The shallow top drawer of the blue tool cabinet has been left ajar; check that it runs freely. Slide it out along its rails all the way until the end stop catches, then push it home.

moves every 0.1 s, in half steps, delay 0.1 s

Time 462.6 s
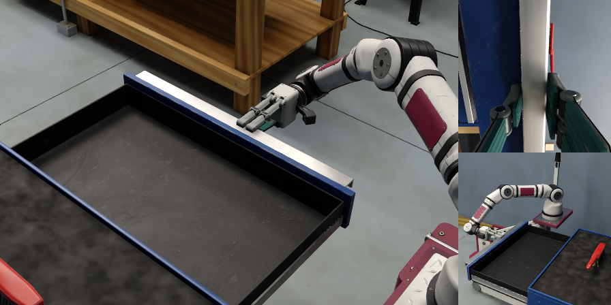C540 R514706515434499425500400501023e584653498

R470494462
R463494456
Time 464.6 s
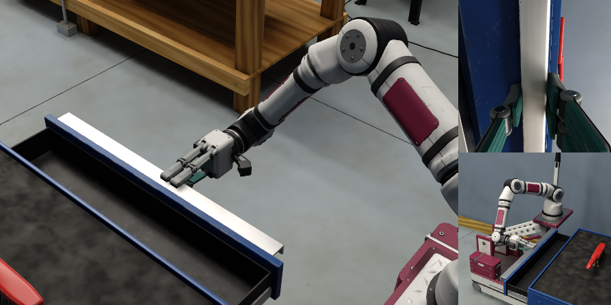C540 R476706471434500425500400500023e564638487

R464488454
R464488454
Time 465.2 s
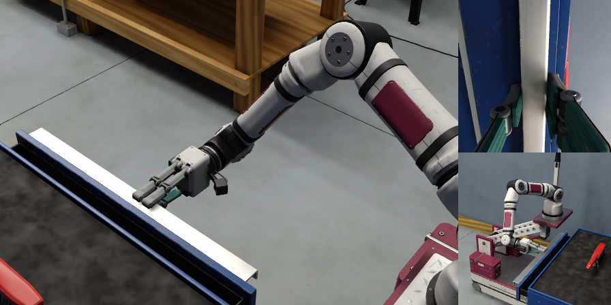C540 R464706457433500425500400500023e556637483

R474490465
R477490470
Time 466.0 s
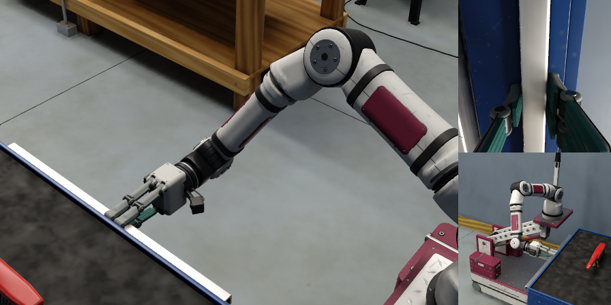C540 R454706445434500425500400500023e549638479

R499492496
hold
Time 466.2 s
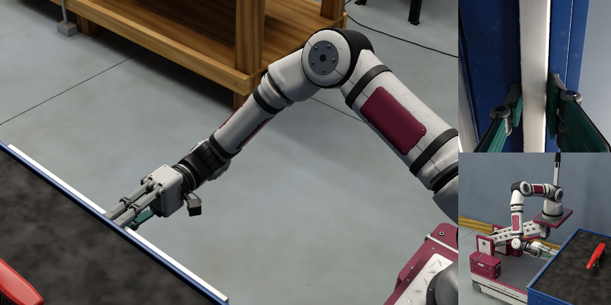C540 R453706444434500425500400500023e549638478

hold
R499492496500498500533
hold
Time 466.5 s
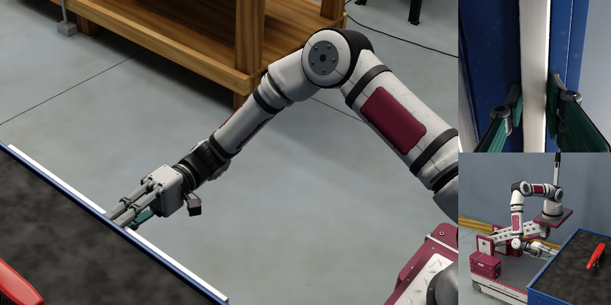C540 R453706444434500425500400500023e549638478

R500498498
hold
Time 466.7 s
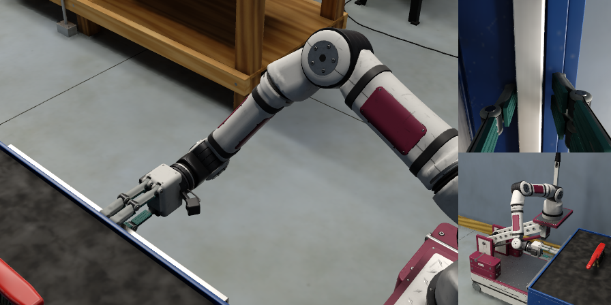C540 R452705444434499425500400501048e548638478

hold
hold
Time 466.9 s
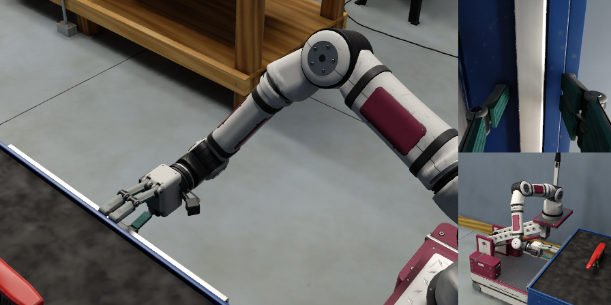C540 R452705444434500425500400500056e548638478

R505498503
R512496511
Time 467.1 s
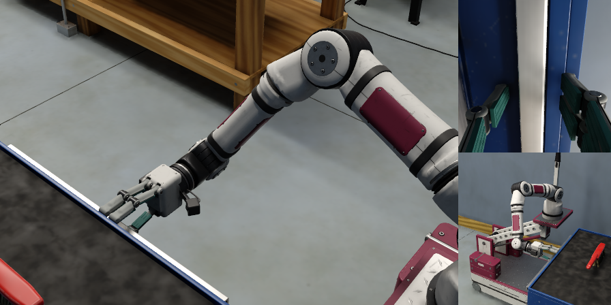C540 R452705444434500425500400500056e548638478

R520496521
R528496529
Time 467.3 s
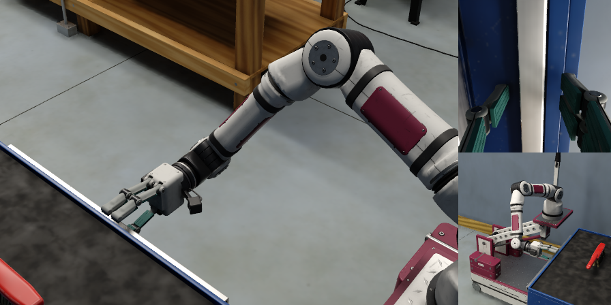C540 R454705445434500425500400500056e549638478

R536496538500500500504
R544498548
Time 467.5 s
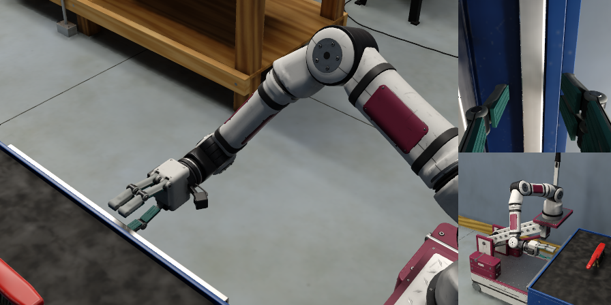C540 R457705449434500425500400500057e550638479

R547500553500500500515
R547498553
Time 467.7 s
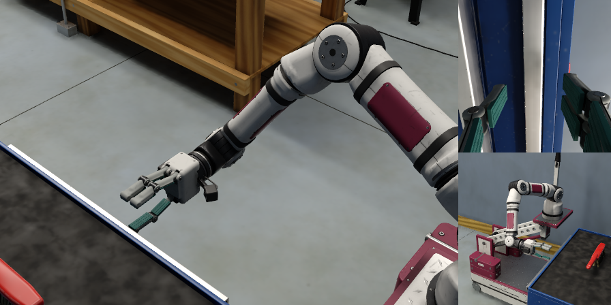C540 R462705455434500425500400500064e554637481

R549496553500500502519
R546494555
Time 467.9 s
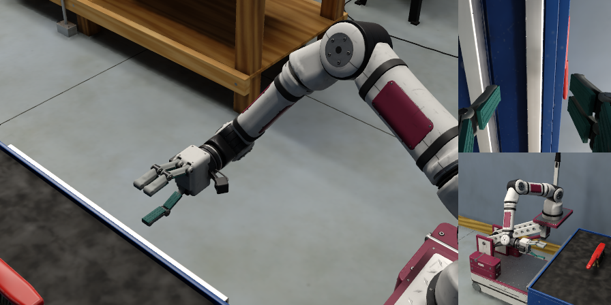C540 R467706460434500425500400500078e557637483

R540496549500500500515
R535494535
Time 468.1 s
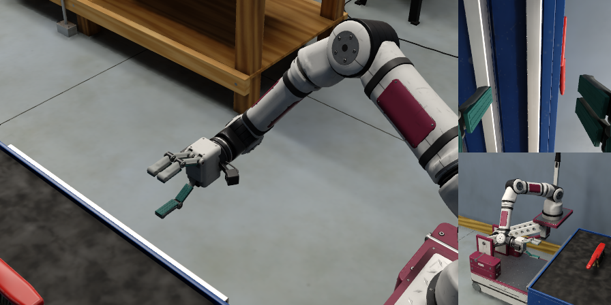C540 R472705467434500425500400500093e560637485

R526496521
R512496509
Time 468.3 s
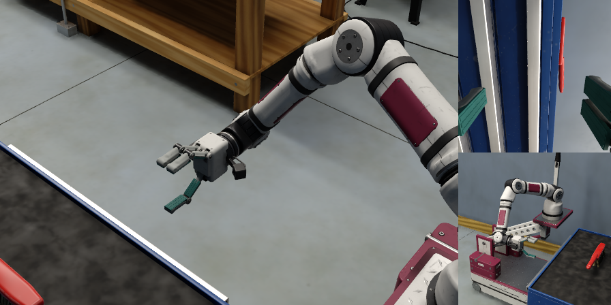C540 R475705470434500425500400500100e562637486

hold
hold
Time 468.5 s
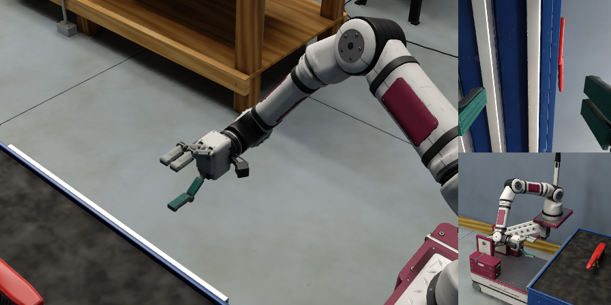C540 R476705470434500425500400500100e563637487

R502496500
hold
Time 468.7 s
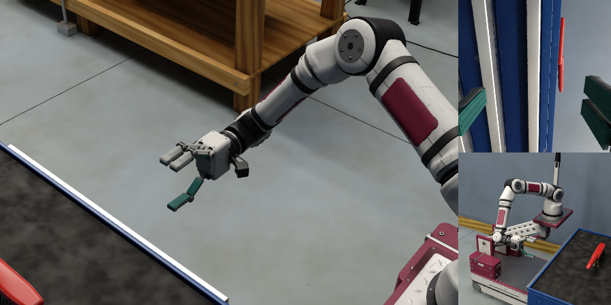C540 R476705470434500425500400500100e563637487

hold
hold
